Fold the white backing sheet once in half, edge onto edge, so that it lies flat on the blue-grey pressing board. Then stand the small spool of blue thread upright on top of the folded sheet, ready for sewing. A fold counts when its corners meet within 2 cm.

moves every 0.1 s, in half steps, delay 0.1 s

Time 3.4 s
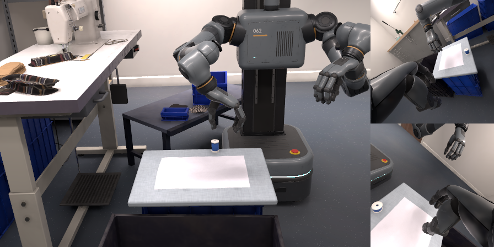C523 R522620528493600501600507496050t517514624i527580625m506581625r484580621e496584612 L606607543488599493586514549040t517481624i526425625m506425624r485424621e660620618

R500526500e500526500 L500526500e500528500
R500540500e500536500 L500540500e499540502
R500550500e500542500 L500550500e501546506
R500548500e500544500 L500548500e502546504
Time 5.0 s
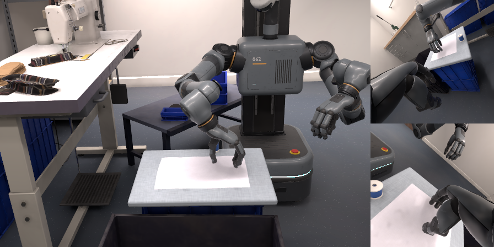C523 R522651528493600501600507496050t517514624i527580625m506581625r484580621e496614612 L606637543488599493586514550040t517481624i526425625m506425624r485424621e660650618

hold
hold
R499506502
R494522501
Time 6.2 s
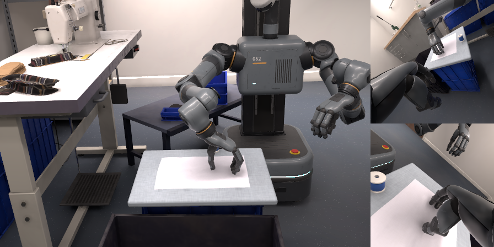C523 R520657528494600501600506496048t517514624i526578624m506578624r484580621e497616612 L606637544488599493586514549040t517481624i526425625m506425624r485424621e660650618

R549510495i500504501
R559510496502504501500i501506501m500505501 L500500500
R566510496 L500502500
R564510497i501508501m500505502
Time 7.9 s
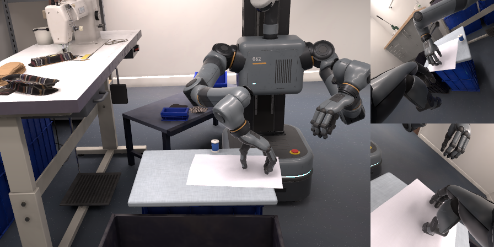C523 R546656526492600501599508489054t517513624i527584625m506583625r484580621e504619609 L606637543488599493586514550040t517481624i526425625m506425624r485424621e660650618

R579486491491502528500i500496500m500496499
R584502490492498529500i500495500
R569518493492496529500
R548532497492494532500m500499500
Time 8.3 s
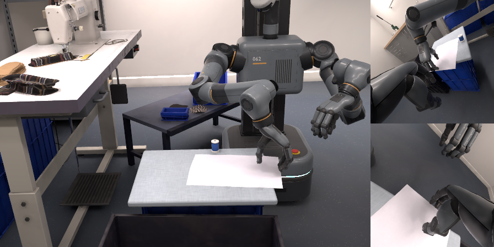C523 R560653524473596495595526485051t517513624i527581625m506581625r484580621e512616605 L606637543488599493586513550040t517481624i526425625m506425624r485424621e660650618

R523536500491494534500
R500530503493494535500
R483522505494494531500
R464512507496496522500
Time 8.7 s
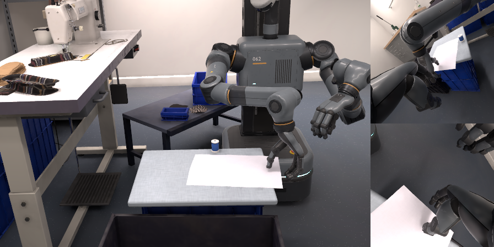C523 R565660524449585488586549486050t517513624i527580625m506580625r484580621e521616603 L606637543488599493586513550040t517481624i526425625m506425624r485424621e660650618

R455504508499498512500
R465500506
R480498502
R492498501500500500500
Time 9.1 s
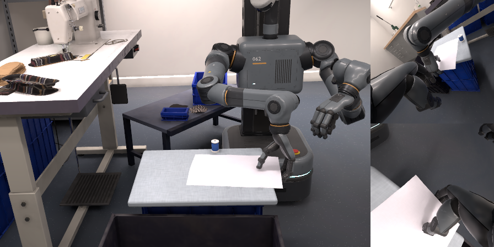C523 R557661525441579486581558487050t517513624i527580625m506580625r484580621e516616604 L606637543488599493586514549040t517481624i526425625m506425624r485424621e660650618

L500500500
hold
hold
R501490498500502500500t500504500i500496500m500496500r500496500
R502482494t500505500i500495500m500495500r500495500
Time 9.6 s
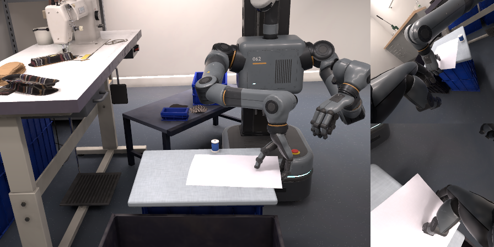C523 R556661525441579486581558487050t517513624i527580625m506580625r484580621e515616604 L606637543488599493586513550040t517481624i526425625m506425624r485424621e660650618

R504480495500502500500i499495500m500495500r500495500
R502480497t500504500i499494500m500495500r500495500
R504480498t500504500i499494500m500495500r500495500
R507480498t500504500i499494500m500495500r500495500
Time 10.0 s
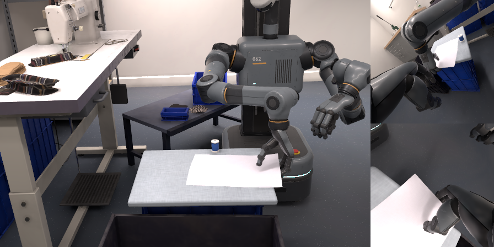C523 R556657524441579487580558486039t517518624i526574625m506574625r485574621e516614604 L606637543488599493586513550040t517481624i526425625m506425624r485424621e660650618

R507482498t500504500i499494500m500495500r500495500
R506482499t500504500i499494500m500495500r500494500
R503484500t500505500i499494500m500495500r500494500
R502486501t500505500i499494500m500495500r501494500e494486501
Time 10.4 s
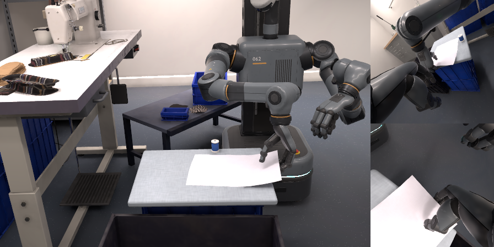C523 R558653524441579487580558486028t517523624i525566625m506568625r486568621e518612603 L606637543488599493586514550040t517481624i526425625m506425624r485424621e660650618

R500486500t500505500i499494500m500495500r501494500e497490500
R500486500t500505500i499493500m500495500r501494500e500494500
R500490500t500505500i499493500m500495500r501494500
R498492499t500505500i499493499m500495500r501494500
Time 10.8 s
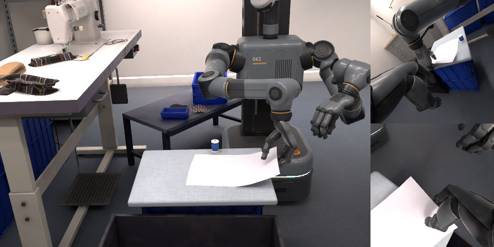C523 R558650524441579487580558486015t517529624i525559625m506562625r486560621e518610603 L606637543488599493586514550040t517481624i526425625m506425624r485424621e660650618

R497492500t500505500i499493499m500495500r501494500
R496492502t500505500i499494499m500495500r501494500
R497494500t500506500i500495499m500495500r501494499
R497494500t500506500m500495500r500495499
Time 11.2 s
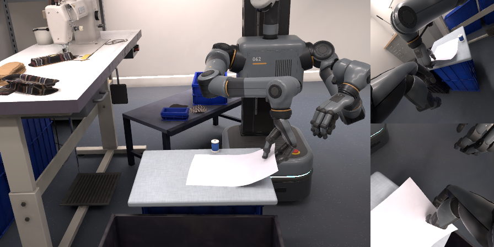C523 R557648524441579487580558486002t517534624i524551625m506556625r487553622e517609602 L606637543488599493586514550040t517481624i526425625m506425624r485424621e660650618

R497494500t500507499m500495500
R494496501t500508499m500494500r500498500
R497498500t500507498m500499499
Rt501511497i499494498m500498498
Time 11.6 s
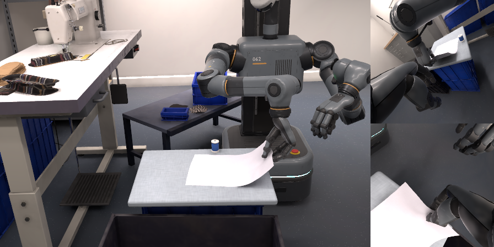C523 R557647524441579487580558486000t516536625i524551625m506551625r487548621e517609603 L606637543488599493586514550040t517481624i526425625m506425624r485424621e660650618

Rt502516495i499491497m500496498
hold
Rm500496498
hold
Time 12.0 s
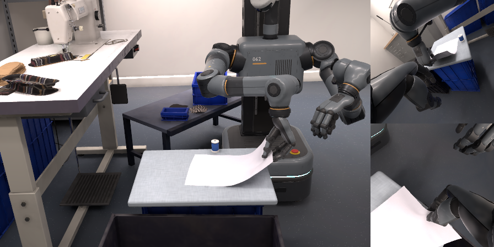C523 R556647524441579487580558486000t516538625i524550625m506551625r487548621e517609603 L606637543488599493586514550040t517481624i526425625m506425624r485424621e660650618

R497496500498500496500 Lt500495500i500504500m500504500r500505500
R493486502497500490500 Li500505500m500505500
R488474503496498482500 Lt500495500i500505500m500505500r500505500
R480464502495498473500 Lt500495500i500505500m500505500r500505500
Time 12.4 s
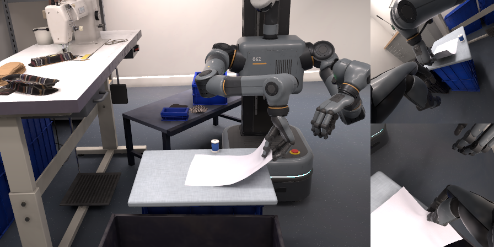C523 R556646524443581486582555485000t515538624i524550625m506551625r487548621e515609603 L606637543488599493586514550033t517478624i526428625m506428624r485428621e660650618

R472460503495498468500 Lt500496500i500505500m500505500r500505500
R468464505494498465500 Lt500496500i500505500m500505500r500505500
R466468504494500465500 Lt500496500i500505500m500505500r500505500
R466472504494500465500 Lt500496500i500505500m500505500r500505500
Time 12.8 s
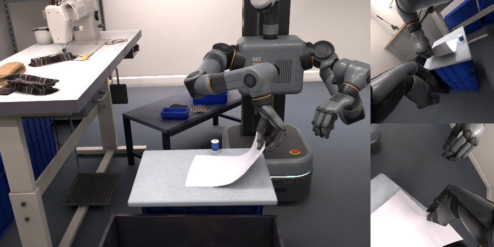C523 R551638525464591481593534485000t515538624i524550625m506551625r487548621e504611607 L606637543488599493586514550022t517473624i525434625m506434624r486434621e660650618

R462476506496500463500 L497500500t500495500i500505500m500505500r500505500
R458480505496500463500 L490500497499498502500t500495500i499505500m500505500r500505500
R454486507494500465500 L475502493499494502500t500495500i500505500m500505500r500505500
R448494508496500466500e458520538 L454504487499488504500i500501500m500501500
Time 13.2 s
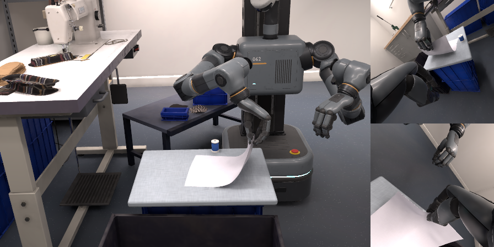C523 R544633526489597477599507484000t515538624i524550625m506551625r487548621e493615614 L605637543488599493585514550011t517468624i525440625m506440625r486440621e660650618

R440502509496500466500 L436504481499484504500t500494498i500504499m500502499
R433512511494500465500 L425506479498480503500t500499500i500501500m500501500
R427522512496500466500 L417506476496478505500t500497499i500502499m500501500
R426532510497500472500 L413504475495478506500t500493498i500504498m500502499
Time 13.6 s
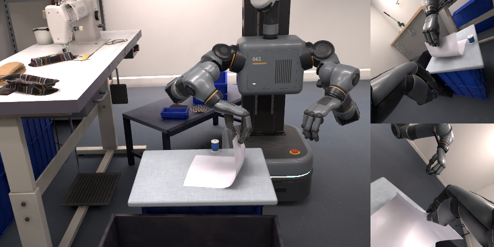C523 R532633528515595473597481485000t515538624i524550625m506551625r487548621e485621623 L592638539486599491579516559002t517463623i524444624m506443624r487443621e653650616

R426538510498500480500 L415506476495478506500t499500500i500499500m500500501e469490488
R429540510500500490500 L415506476495478506500m500500501e474484485
R433542511 L415506476495476506500e479474478
R436546511500500500500 L415506476496476505500t500502501e484464472
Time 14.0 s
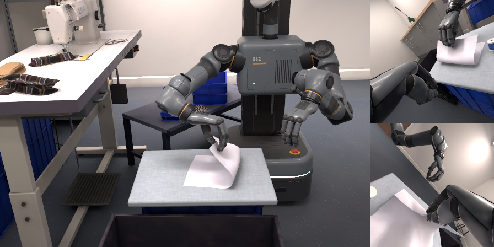C523 R516640530529591471593466485000t515538624i524550625m506551625r487548621e481627630 L573639534484598486567521571001t517461623i524444624m506444625r487443621e645648613

R440548511500500503500 L416506475496478505500e479460471
R453546509501500508500 L415506476495478506500e474456472
R465540506503500512500 L425504479493480505500e475452473
R479528504503500512500 L447502484495486503500e484458478
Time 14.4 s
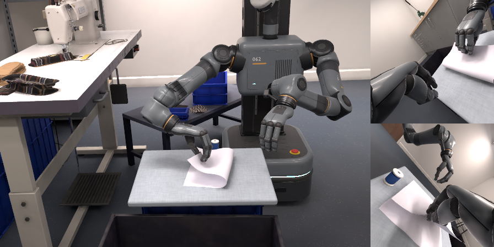C523 R504651532527592471593468485000t515538624i524550625m506551625r487548621e479628632 L554641528484597480553525581003t516463624i524443624m506444625r487443621e640639607

R492516501501500508500 L470500489498492503500e494470485
hold
R500500500 L498500499
R500500500
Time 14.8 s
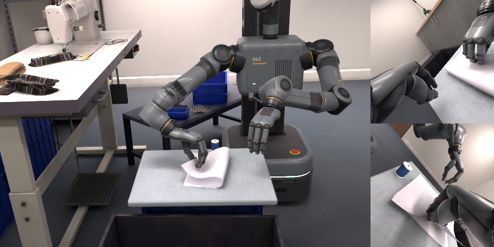C523 R500655533521594472595474485000t515538624i524550625m506551625r487548621e479628633 L546641526484596477547528584003t516463624i524443624m506444625r487443621e638632603

hold
R500500500500500503500t503513496i499493498m500497499r500501500 L496500502
R502502501501500506500t502504498i500502500m500504500r499508501 L485504503
R499504502501500508500t502493499i501512500m500513500r499513501 L471506505e488484493
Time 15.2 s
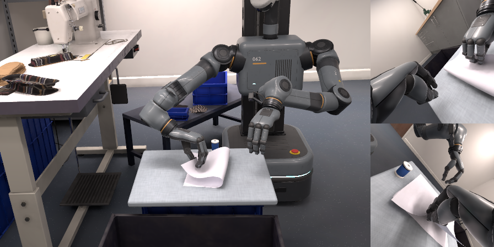C523 R500655533520594472596475485000t515538624i524550625m506551625r487548621e479628633 L546641526484596477547528584003t516463624i524443624m506444625r487443621e637632603

R496506502501500511500t501488499i501514500m500512499r499515500 L458510508e484472488
R494502501502500514500t501486500i502517499m500511500 L451512507e477470490
R494502501502500514500t500492500i501511499m500508500r499508499 L445512508500498500500e467472494
R496502502502500514500r499506500 L445512508e459482501
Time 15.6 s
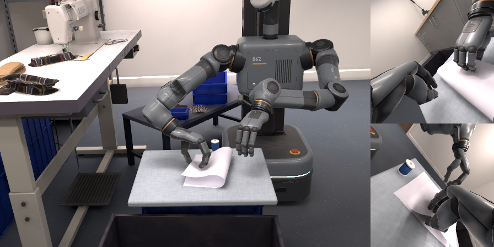C523 R499656533512596473597484485022t517527624i525565625m506564624r486564621e478627633 L536644527484596477547528584003t516463624i524443624m506444625r487443621e633627602

R497502500502500514500i500501500 L447514509e455490505
R497500500503500512500r500502500 L453512509
R497498500501500511500 L465508506
R499498502501500508500 L479504504
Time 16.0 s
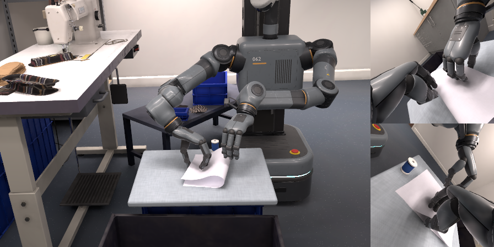C523 R498656533502597475599494484026t517525623i525568624m506568624r485568621e478625632 L525647529484596477546527584003t517463624i524443624m506444625r487443621e624624602

hold
hold
hold
hold
L503514500
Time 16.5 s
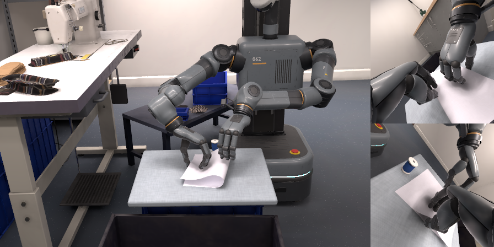C523 R498656534499597475599497484026t517525623i525568624m506568624r485569621e478625632 L524647529484596477546528584003t516463624i524443624m506444625r487443621e622624603

L506528499
L510534497
L512534497
L514530498
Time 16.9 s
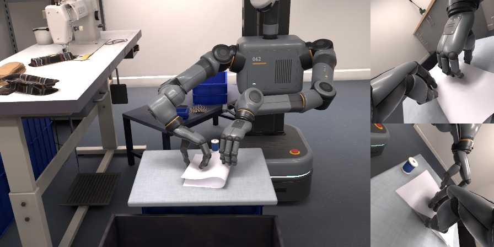C523 R498656534500597475599496484026t517525623i525568624m506568624r485569621e478625632 L525653529484596477546528584003t516463624i524443624m506444625r487443621e623626603

L511526499
L508518499
L504512498
hold
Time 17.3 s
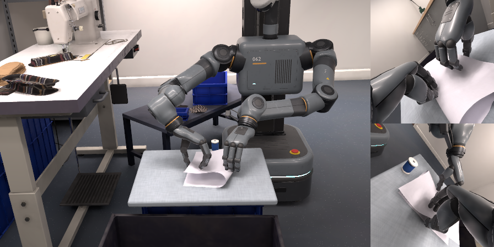C523 R498656534500597475599496484026t517525623i525568624m506568624r485569621e478625632 L527658529484596477546528584003t517463624i524443624m506444625r487443621e625629604

hold
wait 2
L498484493498500503500
L494468485494502508500
L493468474489502511500
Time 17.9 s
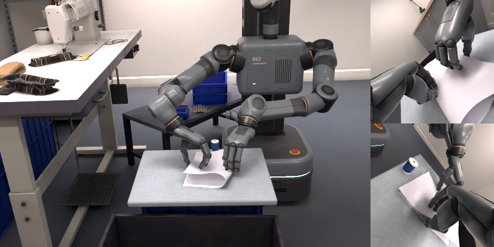C523 R498656534500597475599496484026t517525623i525568624m506568624r485569621e478625632 L527657528483596476546529584003t517463624i524443624m506444625r487443621e625629604

L492480465483500512500
L490486461480500512500
L491488463480500512500
L494496462480500512500
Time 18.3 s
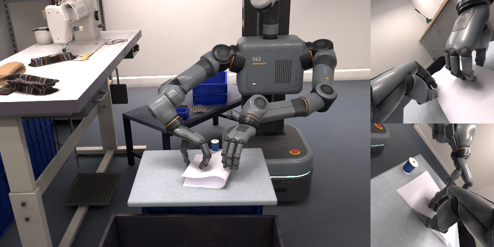C523 R498656534500597475599496484026t517525623i525568624m506568624r485569621e478625632 L525651520475591466544542580003t517463624i524443624m506444625r487443621e623629604

L495504461477500513500
L497508462477500513500
L498512463480500512500e480504510
L503522474487500507500e486500504
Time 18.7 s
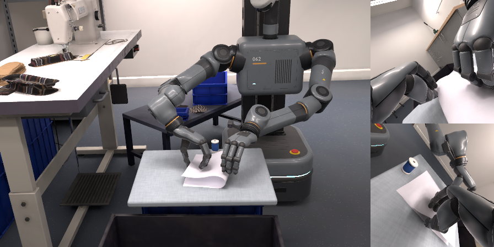C523 R498656534500597475599496484026t517525623i525568624m506568624r485569621e478625632 L523651511467581452539558571003t517463624i524443624m506444625r487443621e620631607

L508530486492500504500e495502503
L507528495e498504503
R500500500 L504524498e498504503
L503514500
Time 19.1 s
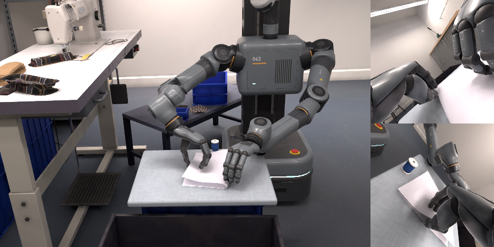C523 R498656534499597475599497484026t517525623i525568624m506568624r485569621e478625632 L524656507464577447537564567003t517463624i524443624m506444625r487443621e618631607

L503502500
L499482507503500500500
L497460523505500497500t499504501
L500456556513500493500t500502500
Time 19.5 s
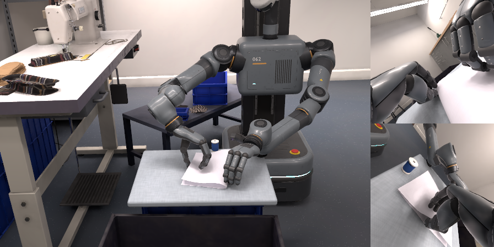C523 R498656534500597475599496484026t517525623i525568624m506568624r485569621e478625632 L524656508464577447537564568002t517462623i524443624m506444625r487443621e619631607

L503470584521500489500t500501500e561484477
L508486600524500486500t500499500e556486480
L511492605525500484500
L514498605528500484500
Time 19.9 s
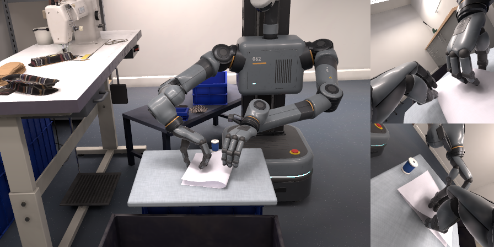C523 R498656534500597475599496484026t517525623i525568624m506568624r485569621e478625632 L525650525470585458541552575004t517464624i524443624m506444625r487443621e631629602

L514502602528500484500
L515514585521500483500
L513522561514498486500
L511526531507498491500
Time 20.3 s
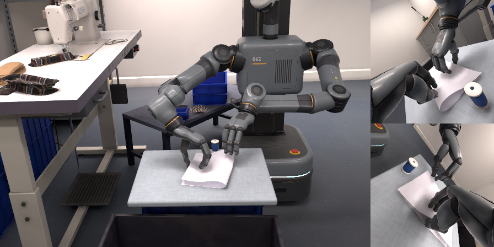C523 R498656534500597475599496484026t517525623i525568624m506568624r485569621e478625632 L529651547480595474546532583003t517463624i524443624m506444625r487443621e637630602

L507528511
L506526499
L504520498
L503512500
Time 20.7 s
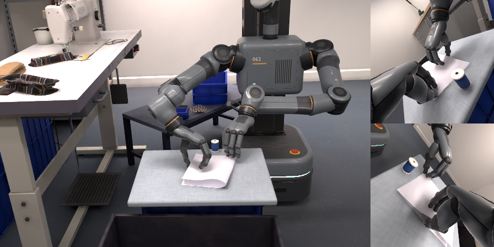C523 R498656534500597475599496484026t517525623i525568624m506568624r485569621e478625632 L531657551484596477546528584003t517463624i524443624m506444625r487443621e637632603

Lt500501500
Lt500503500
hold
Lt499504501
Lt499505501
